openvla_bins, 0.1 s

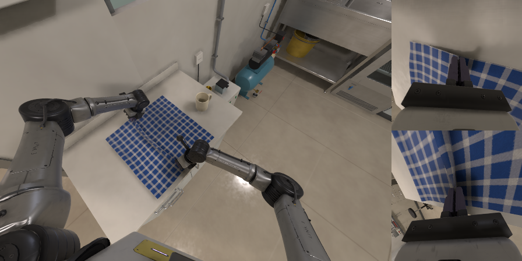R -82 164 659, -56 46 68, 59 -36 73, 2. L -379 -77 775, -56 46 68, 58 -36 73, 3. Base. Head 18 64. Camera 697, 0 -44 -90

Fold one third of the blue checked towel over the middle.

128 128 128 128 128 128 83 128 128 128 128 128 128 80 128 128 128 128 128
